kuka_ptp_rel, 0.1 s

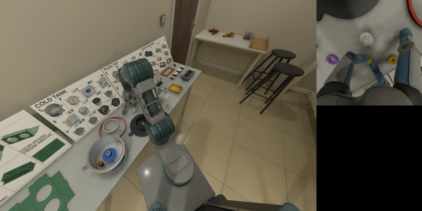R joints -7 -1 27 104 0 49 -26, 612 79 20, 0 0 -100, 82 57 0, 9, tips 0 -14 156, 108 0 151, 0 14 157, -108 0 151. Torso joints 561. Base. Camera 10 130 679, 58 -28 -77, -43 -90 0

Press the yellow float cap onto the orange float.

PTP_REL {A1 -0.24, A2 -0.10, A3 -1.81, A4 0.16, A5 0.02, A6 1.64, A7 0.32}
GRIP(0.0)
SET_index({index_x -2.3, index_y 0.0, index_z 1.2})
SET_ring({ring_x -1.4, ring_y 0.0, ring_z -1.2})
